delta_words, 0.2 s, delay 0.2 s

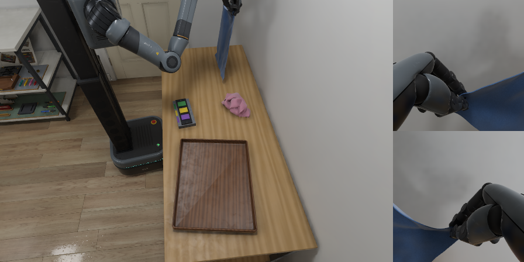R 168 524 1061, 31 95 3, 93 -31 18, 0, tips 17 42 124, 24 53 126, 6 49 125, -14 43 56. L 147 525 1265, 31 95 4, -95 31 -2, 0, tips 17 -37 125, 24 -52 125, 6 -51 126, -14 -43 56. Base. Camera 953, -1 81 59, 100 1 0

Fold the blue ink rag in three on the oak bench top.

R right 0 open 1t505533484i498481492m500484490r500499500 L right 0t505463482i499517492m500518488r500500500 B500500500
